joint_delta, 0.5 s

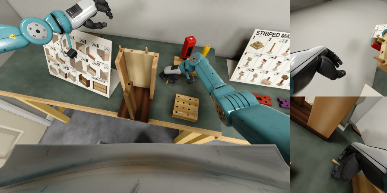R joints 42 8 -21 43 58 -62 -70, 545 -133 800, -1 5 -100, 42 91 4, 9, tips 17 30 106, 18 65 107, 6 44 74. L joints 86 58 -96 106 -71 -7 139, 575 144 1149, 64 -42 -65, -33 62 -71, 21, tips 15 -29 124, 21 -65 126, 4 -65 126. Torso joints 391. Base. Head 0 62. Camera 106 0 1429, 47 0 -88, 0 -100 0

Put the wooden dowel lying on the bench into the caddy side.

R507494503469505512478499t500500500i500500500m500500500 L499499501499499501501501t500500500i500500500m500500500 B500500500
